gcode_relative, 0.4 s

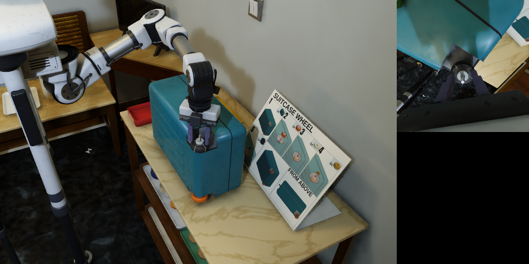R 558 -334 282, 0 0 -100, 71 -71 0, 39. Base. Camera 153 -1120 1006, 36 70 -62, 89 -45 0

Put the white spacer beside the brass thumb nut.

G91 G1 X1.7 Y1.1 Z-0.8 A0.0 B0.0 C0.0 S0.2
